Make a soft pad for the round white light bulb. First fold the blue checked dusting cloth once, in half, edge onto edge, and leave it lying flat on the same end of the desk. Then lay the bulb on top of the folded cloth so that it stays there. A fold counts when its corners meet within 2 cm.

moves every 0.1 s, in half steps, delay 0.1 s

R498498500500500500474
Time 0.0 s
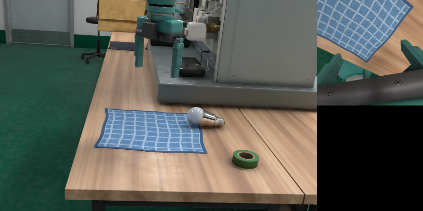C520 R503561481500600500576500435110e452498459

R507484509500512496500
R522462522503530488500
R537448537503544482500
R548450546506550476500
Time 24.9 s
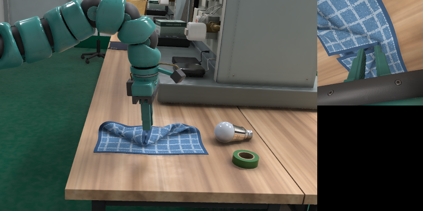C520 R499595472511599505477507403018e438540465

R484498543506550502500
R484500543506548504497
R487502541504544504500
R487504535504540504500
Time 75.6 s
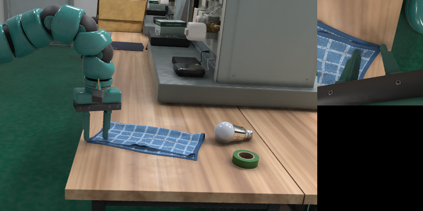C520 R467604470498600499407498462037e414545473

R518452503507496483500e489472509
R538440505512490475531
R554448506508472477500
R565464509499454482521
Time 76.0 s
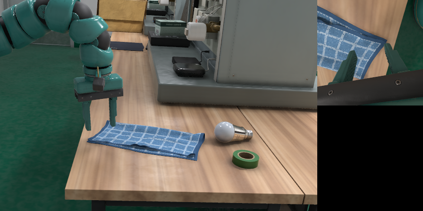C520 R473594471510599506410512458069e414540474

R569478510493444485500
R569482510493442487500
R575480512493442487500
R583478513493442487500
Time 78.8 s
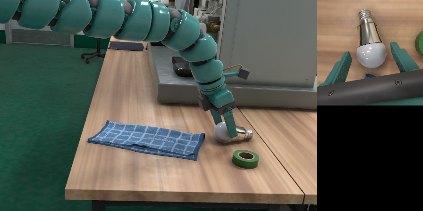C520 R553601483539590516532503405074e481524449

R500508502
hold
R496496498
hold
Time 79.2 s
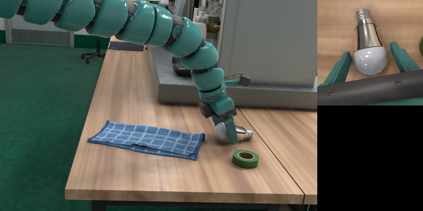C520 R554603484540590517532503405074e481525450

R496498500500500500495
hold
hold
R494496500500500500495
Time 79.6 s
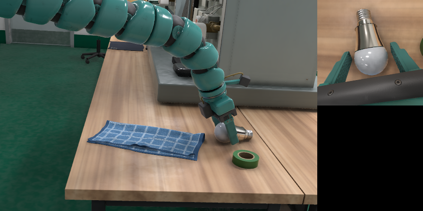C520 R554603484540590517532503405069e481525450

hold
R496496500500500500495
hold
R496496500498500500495
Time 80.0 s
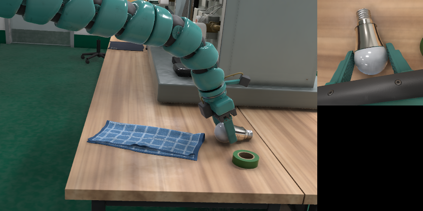C520 R554603484539590517532503405059e481525451

hold
R494496498500500500495
hold
hold
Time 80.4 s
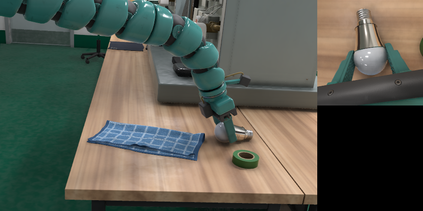C520 R554603484539591516532503405055e481524451

R496496500
hold
hold
hold
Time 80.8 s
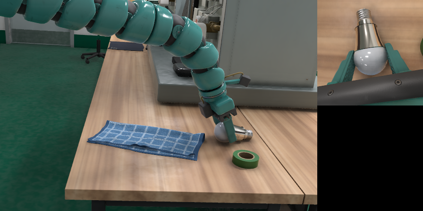C520 R554603484539591516532503405055e481524451

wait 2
R494494498
hold
R494496498
hold
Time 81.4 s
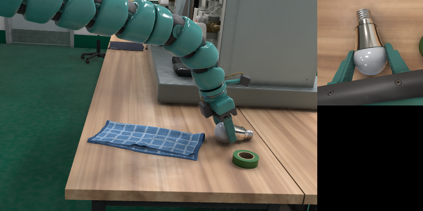C520 R554603483539591516532503405055e481524450

hold
hold
hold
R496496500e494516503
hold
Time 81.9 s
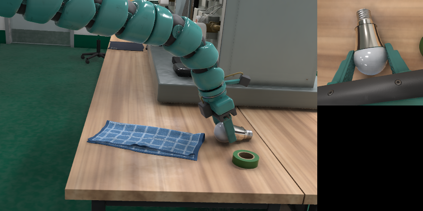C520 R554603483539591516532503405055e481525450

Re490524505
hold
R494486500
R488464499
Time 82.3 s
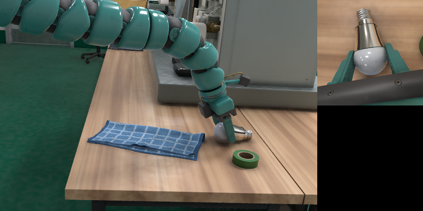C520 R554603483539591516532503405055e478530450

R474454498e468528495
R458464497500502498500e456534498
R446480496e450534504
R438486495500504500500e439532513
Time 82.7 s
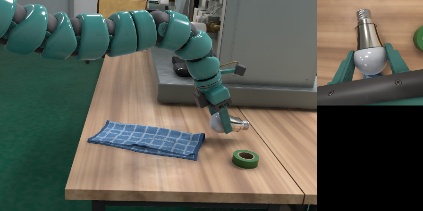C520 R547595482540590516531503405055e468539451

R424486492e426526522
R413490489500504500500
R407492488500506502500e406524544
R407496488498506502500e406520544
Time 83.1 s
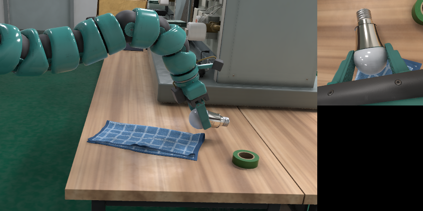C520 R531593480541590516529504404055e449546458

R405502488498504502500e408516543
R405504488498504500500e408520541
R407512488
R416520491
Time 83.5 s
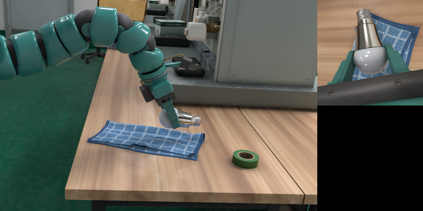C520 R511593477541590515526504403055e429550465

R430526494
R446526496
R468520497498500500500
R484516501
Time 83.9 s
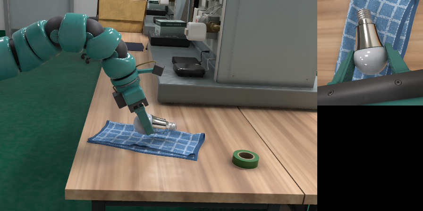C520 R498599474541590514525503403055e418554466

R490514503
R492512501
R492508501
R494506500
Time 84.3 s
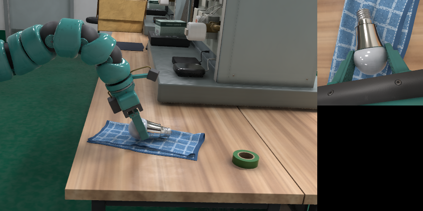C520 R496602475541590513526503403055e416556466

hold
R498500500
hold
hold
hold
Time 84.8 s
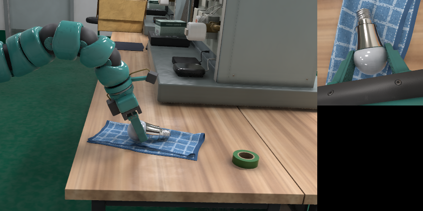C520 R496603475541590514526503403055e416556466

hold
hold
R500498502
hold
hold
R498498500500500500510
R498498500500500500507
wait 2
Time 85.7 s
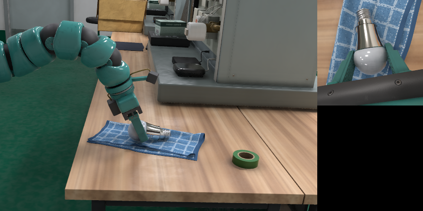C520 R496603475541590513526503403062e416556466

R498498500500500500513
hold
hold
hold
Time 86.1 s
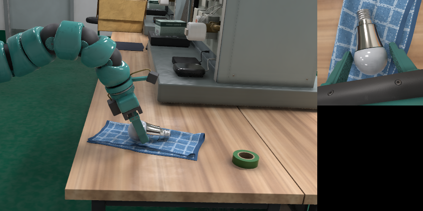C520 R496603475540590513526503403075e416556466

hold
R494486498
R490468497
R486448497
R484434497500500500504e501462518
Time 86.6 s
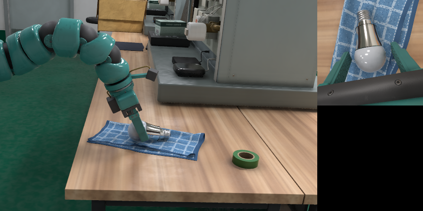C520 R495599475541590514526503403075e416554467

R486424497e496444528
R484426499500500500509e497436532
R488432499e498440528
R490440497e502448522
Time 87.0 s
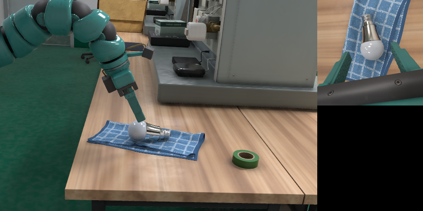C520 R492584474541590514526504403084e414542473

R494458498e503462514
R496478500
hold
R498498500
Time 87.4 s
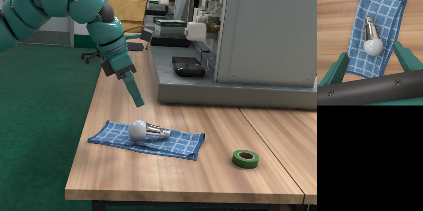C520 R492577474541590514526503403084e414537475

hold
hold
hold
hold
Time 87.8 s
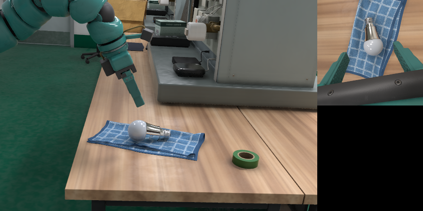C520 R492577474541590514526503403084e414537475

hold
hold
hold
hold
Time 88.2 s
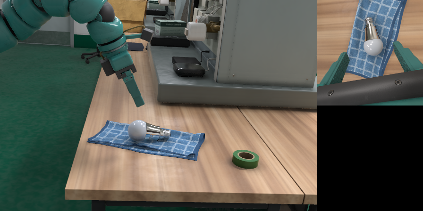C520 R492577474541590514526503403084e414537475

done
